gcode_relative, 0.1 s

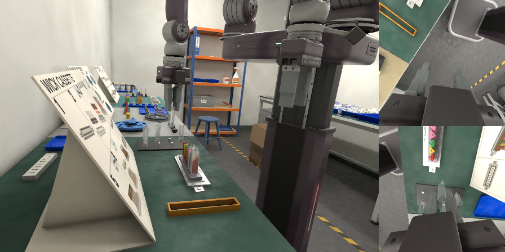R 367 -146 166, 0 0 -100, 100 -8 0, 18. L 268 192 232, 0 0 -100, -100 -8 0, 50. Base. Camera 746 456 284, -58 -78 -24, -81 59 6

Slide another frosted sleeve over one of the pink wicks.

T1 G91 G1 X0.9 Y20.6 Z-0.4 A0.2 B0.1 C-3.2 S14.9
